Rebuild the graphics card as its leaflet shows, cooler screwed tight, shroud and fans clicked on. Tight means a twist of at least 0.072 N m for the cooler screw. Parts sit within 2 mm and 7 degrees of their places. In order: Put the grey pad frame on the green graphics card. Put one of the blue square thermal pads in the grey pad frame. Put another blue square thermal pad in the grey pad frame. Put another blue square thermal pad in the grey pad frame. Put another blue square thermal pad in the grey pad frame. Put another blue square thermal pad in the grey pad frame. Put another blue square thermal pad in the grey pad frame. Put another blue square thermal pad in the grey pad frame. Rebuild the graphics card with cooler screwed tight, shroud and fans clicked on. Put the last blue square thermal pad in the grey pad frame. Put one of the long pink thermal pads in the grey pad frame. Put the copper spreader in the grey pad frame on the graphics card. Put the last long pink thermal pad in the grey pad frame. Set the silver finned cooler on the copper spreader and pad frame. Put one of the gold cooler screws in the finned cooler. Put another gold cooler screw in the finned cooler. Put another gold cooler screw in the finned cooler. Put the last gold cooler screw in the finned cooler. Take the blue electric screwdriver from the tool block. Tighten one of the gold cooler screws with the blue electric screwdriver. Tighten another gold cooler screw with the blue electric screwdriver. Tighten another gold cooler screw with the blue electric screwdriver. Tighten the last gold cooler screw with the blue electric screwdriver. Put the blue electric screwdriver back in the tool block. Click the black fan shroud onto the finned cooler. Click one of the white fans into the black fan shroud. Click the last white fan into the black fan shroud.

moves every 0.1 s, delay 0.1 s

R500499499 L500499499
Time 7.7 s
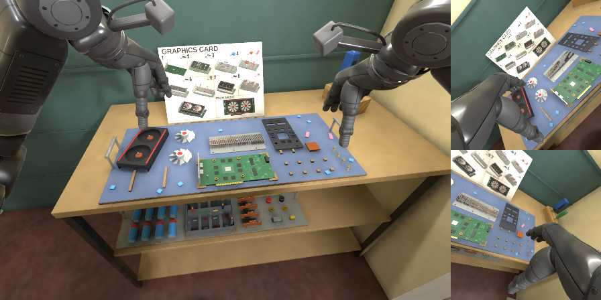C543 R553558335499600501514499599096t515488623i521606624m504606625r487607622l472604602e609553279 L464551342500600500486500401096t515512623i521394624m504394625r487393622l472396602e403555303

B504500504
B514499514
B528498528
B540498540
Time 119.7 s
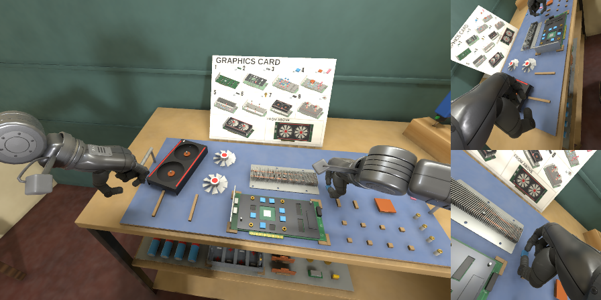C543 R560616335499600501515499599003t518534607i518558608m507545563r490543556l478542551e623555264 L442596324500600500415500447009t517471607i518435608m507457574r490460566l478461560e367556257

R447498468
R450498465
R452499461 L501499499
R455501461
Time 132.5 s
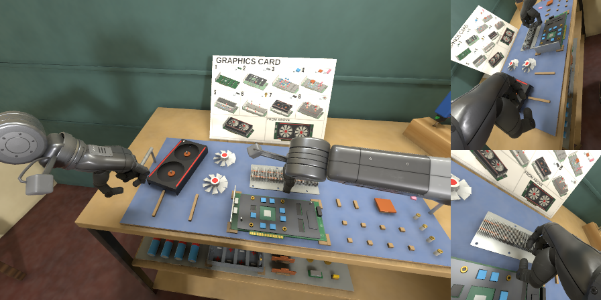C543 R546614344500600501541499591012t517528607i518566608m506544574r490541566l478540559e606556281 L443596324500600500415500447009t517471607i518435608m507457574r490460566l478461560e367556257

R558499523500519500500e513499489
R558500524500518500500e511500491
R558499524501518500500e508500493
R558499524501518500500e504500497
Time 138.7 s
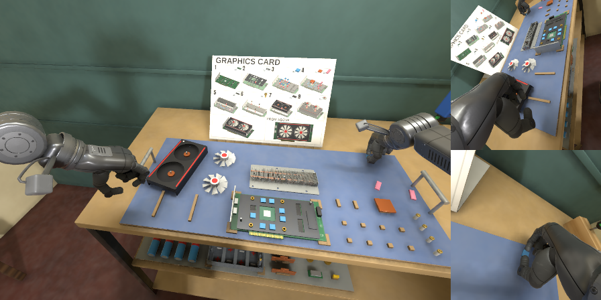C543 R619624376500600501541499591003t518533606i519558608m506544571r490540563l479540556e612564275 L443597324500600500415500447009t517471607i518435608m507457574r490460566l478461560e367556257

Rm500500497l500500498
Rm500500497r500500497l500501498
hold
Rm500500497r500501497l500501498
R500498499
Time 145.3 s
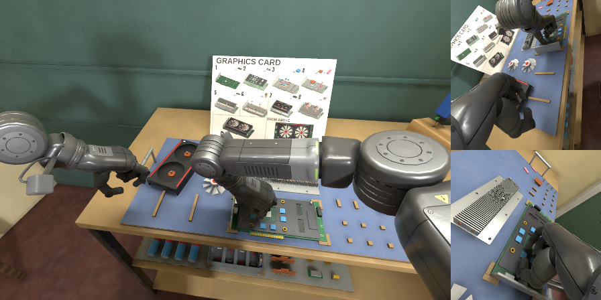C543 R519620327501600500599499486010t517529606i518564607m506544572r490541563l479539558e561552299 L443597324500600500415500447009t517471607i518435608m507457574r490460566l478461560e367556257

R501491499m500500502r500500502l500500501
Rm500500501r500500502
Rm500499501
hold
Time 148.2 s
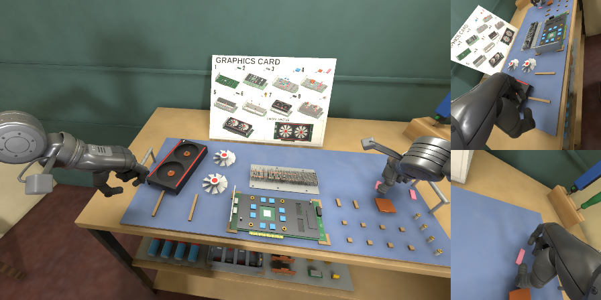C543 R612621346500600501562499578025t516519606i517575607m506543574r490541565l478539559e626544257 L443596324500600500415500447009t517471607i518435608m507457574r490460566l478461560e367556257

hold
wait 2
R499499499
hold
hold
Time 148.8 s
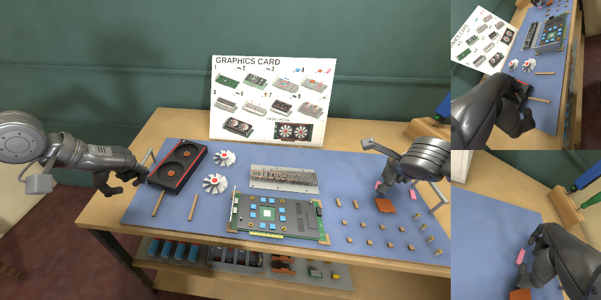C543 R612622346500600502562499578025t516519606i517575607m506543574r490541565l478539559e626544257 L443596324500600500415500447009t517471607i518435608m507457574r490460566l478461560e367556257

hold
R499504499
R498508499500499500500
R498509498
R500506499
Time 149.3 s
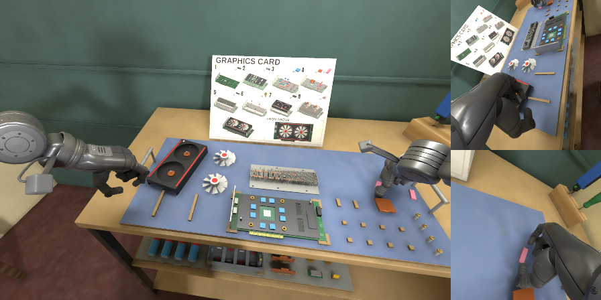C543 R611624346500600501562499579025t516519606i517575607m506543574r490541565l478539559e626545258 L443596324500600500415500447009t517471607i518435608m507457574r490460566l478461560e367556257

R500504499
R500502499
hold
hold
R500500499t500502500i500497500
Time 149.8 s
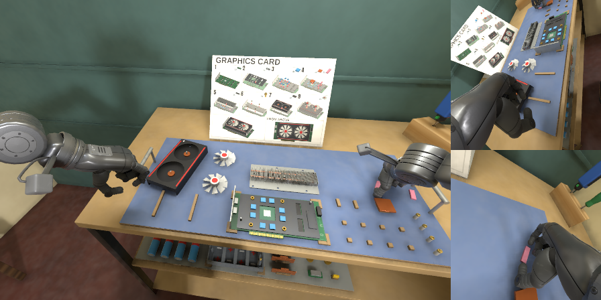C543 R611626346500600502562499579025t516519606i516575607m506543574r490541565l478539559e626546258 L443596324500600500415500447009t517471607i518435608m507457574r490460566l478461560e367556257

Rt500504500i500495500
hold
Ri500495500
Ri500496500
Ri500496500
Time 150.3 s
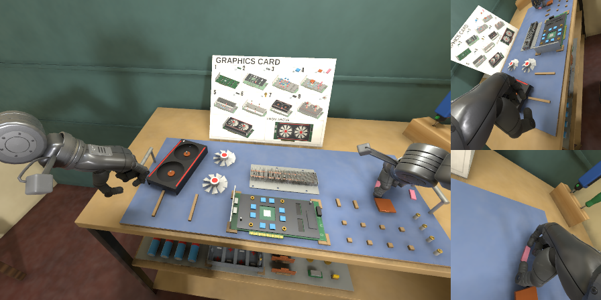C543 R611626346500600502562499579019t516523606i517570607m506543574r490541565l478539559e626546258 L443596324500600500415500447009t517471607i518435608m507457574r490460566l478461560e367556257

Rt501503500i500500501
Rt501500500i500499500
Rt500502499i500497499m500500498r500500499l501500499
R500499499t500502499m500500497r500500497l501500497
Rt500504499i501496499m500500497
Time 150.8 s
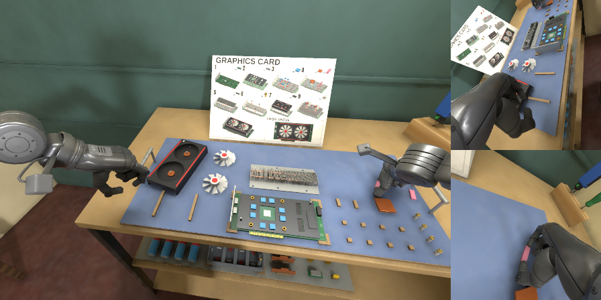C543 R611626346500600501562499579017t517524606i517569607m506543573r490541564l479539558e626546258 L443596324500600500415500447009t517471607i518435608m507457574r490460566l478461560e367556257

Ri501496499m500500497r500500497
Rt500504499i501495499m500500497r500500497l500500498
R499497499t500505499i501494499m500500497l500500498
R499495499m500500497r500500497l500501498
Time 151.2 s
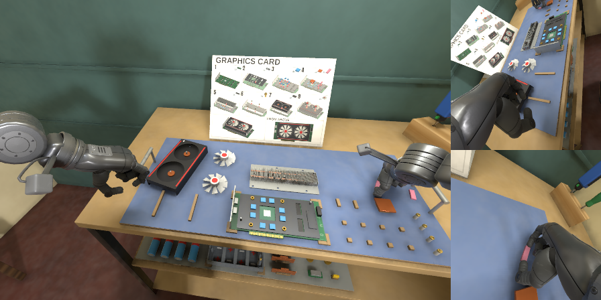C543 R611625346500600501562499579017t517524606i517569608m506543569r490540561l479539555e626546258 L443596324500600500415500447009t517471607i518435608m507457574r490460566l478461560e367556257

R500492499m500500497r500501497l501501498
R501490499
Rm500500497r500501498l500501498
R500496499
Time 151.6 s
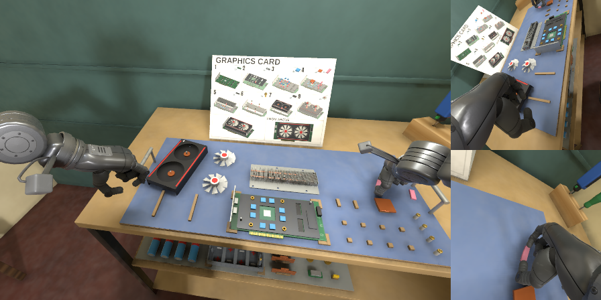C543 R611623346500600501562499579017t517524607i518569608m506543566r490541558l479540553e626545257 L443596324500600500415500447009t517471607i518435608m507457574r490460566l478461560e367556257

hold
Rm500501498r500501499l500501498
hold
R499495499
R498489499500499500500
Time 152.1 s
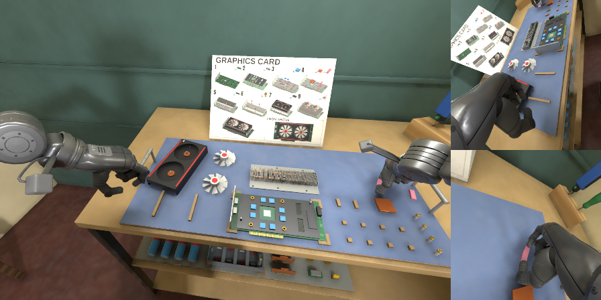C543 R611622346500600501562499579017t517524607i518568608m506544563r490542557l478542551e626545257 L443596324500600500415500447009t517471607i518435608m507457574r490460566l478461560e367556257

R491485496500497500500
R478485492500495500500e500492498
R463489488500492500500e498490501
R449493485500489500500
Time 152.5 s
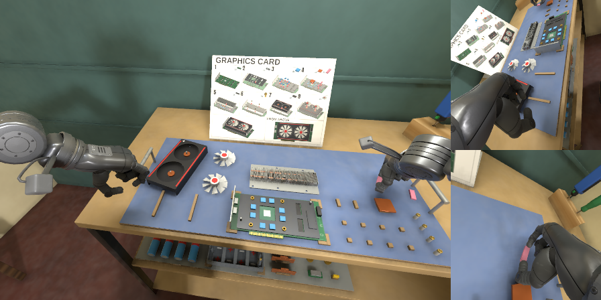C543 R605618344500600501558499581017t517524607i518568608m506544563r490542556l478542551e626542256 L443596324500600500415500447009t517471607i518435608m507457574r490460566l478461560e367556257

R442497482500487500500
R439499481500486500500
R439499481500486500500e489495516
R439500480499487500500
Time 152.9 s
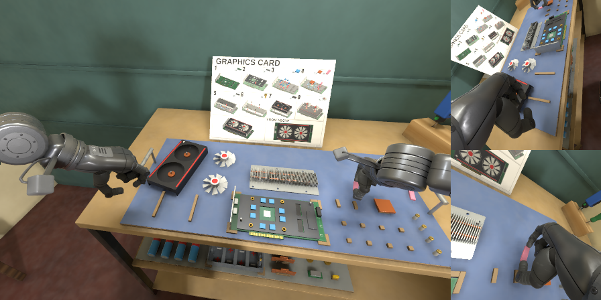C543 R582617338500600502543498590017t517524607i518568608m506544563r490542556l478542551e624542261 L443597324500600500415500447009t517471607i518435608m507457574r490460566l478461560e367556257

R439500480499487500500
R439501480499487501500e481498525
R444500482500487501500e479499525
R452502485500489500500e481499523
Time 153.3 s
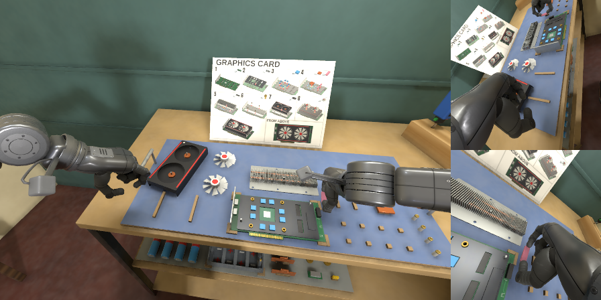C543 R558618330500600501526499597017t517524607i518568608m506544563r490542556l478542551e617540271 L443597324500600500415500447009t517471607i518435608m507457574r490460566l478461560e367557257

R467505489500492500500e485503517
R484509494e491505510
R495509497500498501500
R500506498
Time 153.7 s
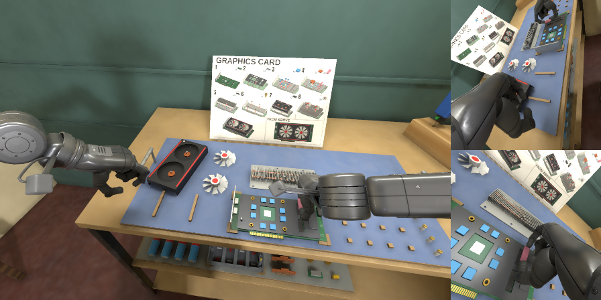C543 R546621326500600501517499599017t517524607i518568608m506544563r490542556l478542551e612542275 L443597324500600500415500447009t517471607i518435608m507457574r490460566l478461560e367557257

hold
hold
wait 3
R502499499
hold
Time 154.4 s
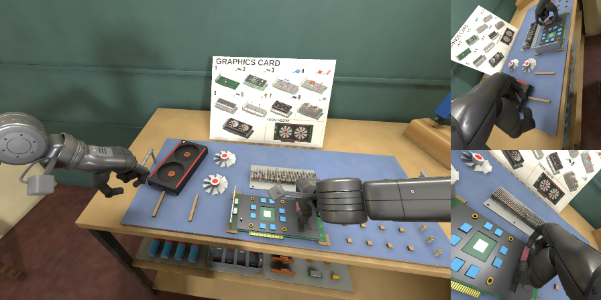C543 R546621326500600501516499599017t517524607i518568608m506544563r490542556l478542551e613542275 L443597324500600500415500447009t517471607i518435608m507457574r490460566l478461560e367557257

hold
hold
R501501499
R501503499
R501504499
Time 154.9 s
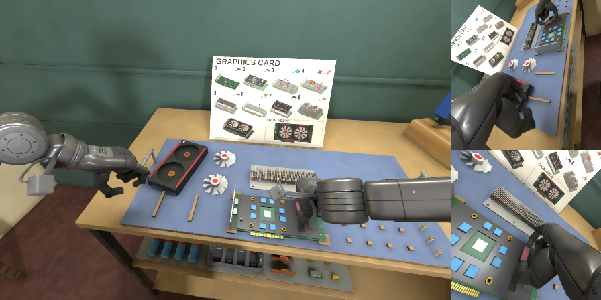C543 R547622326500600501516499599017t517524607i518569608m506544563r490542556l478542551e613543275 L443597324500600500415500447009t517471607i518435608m507457574r490460566l478461560e367557257

R501503499
R501502499
R501502499
hold
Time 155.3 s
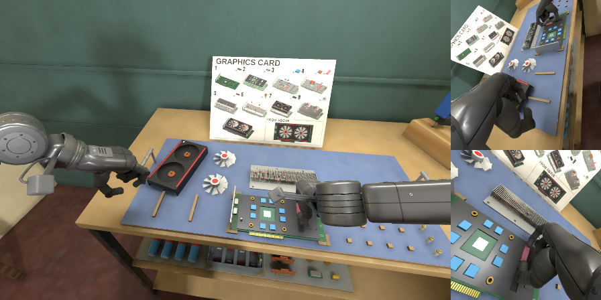C543 R547623326500600501516499599017t517524607i518569608m506544563r490542556l478542551e613544275 L443597324500600500415500447009t517471607i518435608m507457574r490460566l478461560e367557257

hold
Rt500504499i500495498m500501500r500501499
Rt500501499i500498499m500501500r500501500
Rt500499500i500501500m500499500r500499500
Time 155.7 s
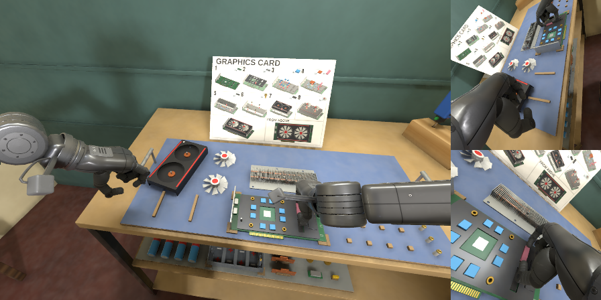C543 R547624326500600501516499599018t517524607i517568608m506545563r490543556l478542551e613544275 L443597324500600500415500447009t517471607i518435608m507457574r490460566l478461560e367557257

R500499500t500498500i500502500m500499500r500499500
hold
R500499498
R500499496t500501500
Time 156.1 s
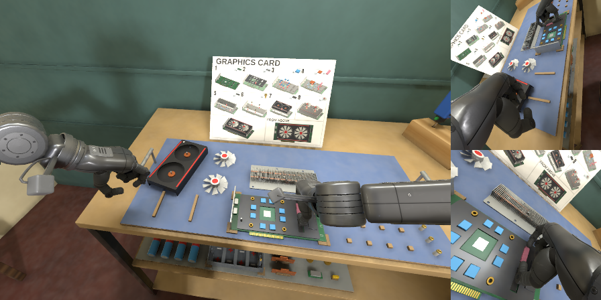C543 R547624326500600501516499599020t517522607i517570608m506544563r490542556l478542550e613544276 L443597324500600500415500447009t517471607i518435608m507457574r490460566l478461560e367557257

R501499497t500501500
R501498499t499498500i500503500
R501495500t500496500i500505500m500500501r500500501l500500501
R501492500i500504500m500500504r500498502l500499501
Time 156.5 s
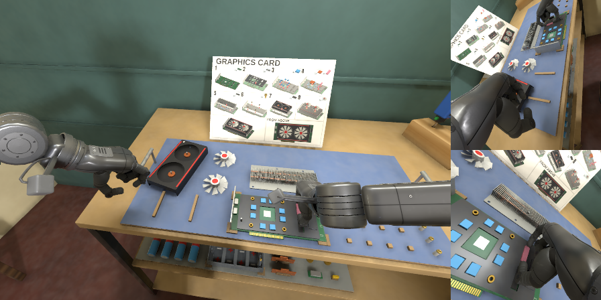C543 R547623326500600501516499599021t516522607i517572608m506544563r490542556l478542550e613544275 L443597324500600500415500447009t517471607i518435608m507457574r490460566l478461560e367557257

R501487500i499502500m500500506r500499506l501498505
R500484499m500500506l500499503
R500487499m500500506r500500504l501498506
Rm500500505l500499504
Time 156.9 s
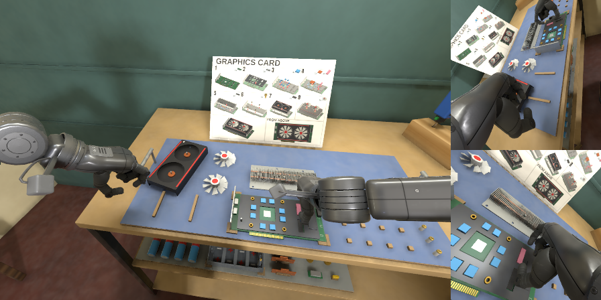C543 R547618326500600501516499599025t517519607i516575608m506544570r490541562l478540555e613541274 L443597324500600500415500447009t517471607i518435608m507457574r490460566l478461560e367557257

Rm500500504r500500502l500499504
Rl500500502
Rr500500502
R503497499500498500500t499497500i500503500r500500502
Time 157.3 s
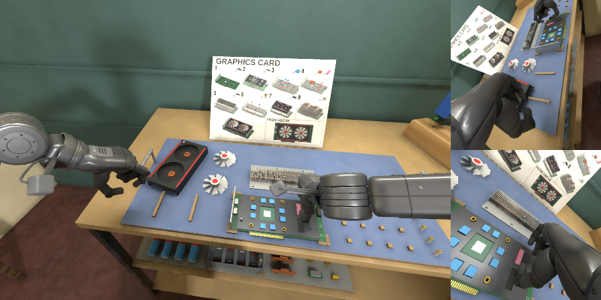C543 R547618326500600501516499599025t517519607i516575608m506544574r490541564l478539559e613541274 L443597324500600500415500447009t517471607i518435608m507457574r490460566l478461560e367557257

R506492499500494500500e507492491
R514491499500488501500e518492479
R524493499501481501500e525495468
R534498499500475501500
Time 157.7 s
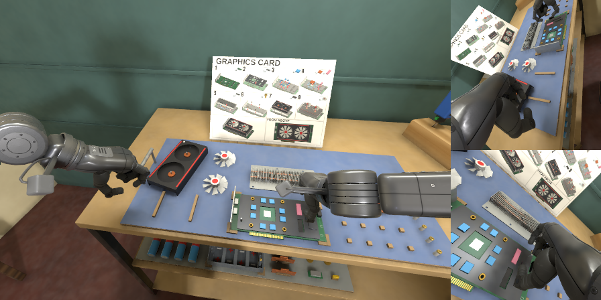C543 R550616326499600501505499600029t516516607i516578608m506544574r491541566l479539559e619539267 L443597324500600500415500447009t517471607i518435608m507457574r490460566l478461560e367557257

R540500500500470501500
R540501500499470502500e522494461
R534500500500474502500e513490472 Le500498501
R529498501501478501500e507491480
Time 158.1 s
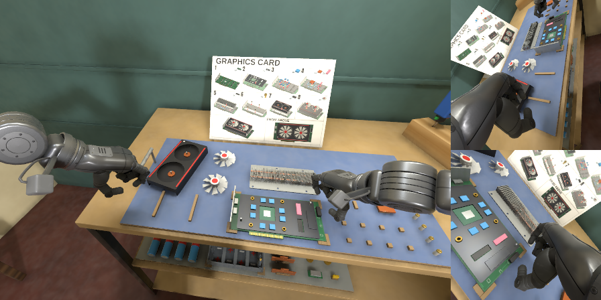C543 R566616326497600499464500593030t516516607i516578608m506544574r491541566l479539559e628537252 L443597324500600500415500447009t517471607i518435608m507457574r490460566l478461560e367556257

R527499501500479500500e509505483
R528497502500479500500e509516483
R528498500500478501500e510526485
R530500499499477501500e508529489
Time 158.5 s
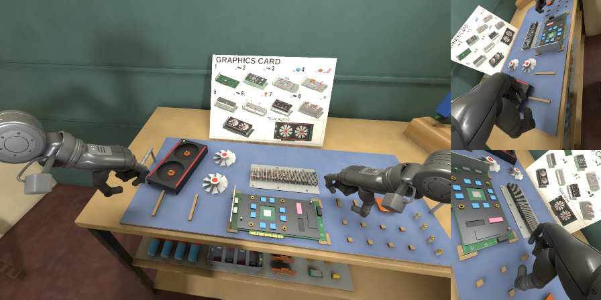C543 R575615326497600499442499582030t516516607i516578608m506544574r491541566l479539559e632541245 L443596324500600500415500447009t517471607i518435608m507457574r490460566l478461560e367556257

R535500500499473501500e505528494
R540498501499469501500
R543499501499466501500
R541499501499467501500
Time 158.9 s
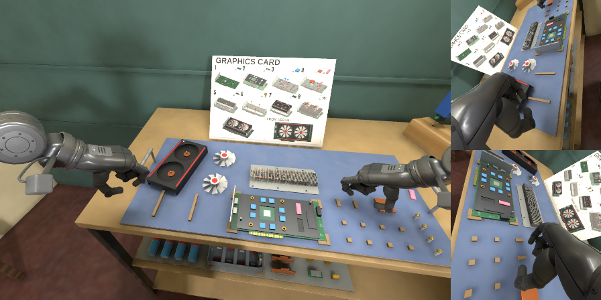C543 R592615326497600495413499550030t516516607i516578608m506544574r491541566l479539559e632550246 L443596324500600500415500447009t517471607i518435608m507457574r490460566l478461560e367556257

R536501501499470501500
R529503500500475500500
R518508500500483499500
R508511500500491499500
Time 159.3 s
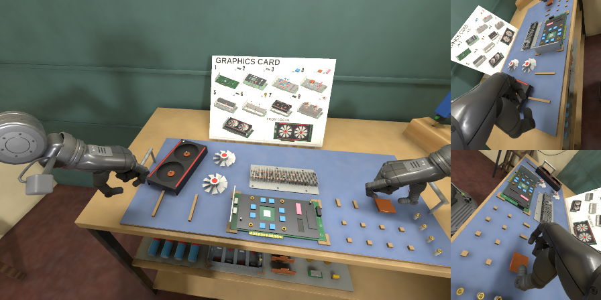C543 R604617326497600494402498518030t516516607i516578608m506544574r491541566l479539559e628553254 L443597324500600500415500447009t517471607i518435608m507457574r490460566l478461560e367556257

R502508500
hold
hold
hold
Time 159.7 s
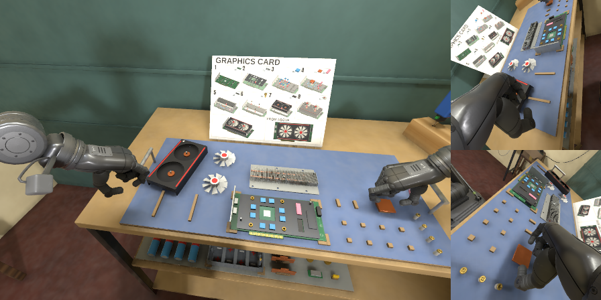C543 R605619326498600494401499515030t516516607i516578608m506544574r491541566l479539559e628554255 L443596324500600500415500447009t517471607i518435608m507457574r490460566l478461560e367556257

hold
hold
R499499499
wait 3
R499503499
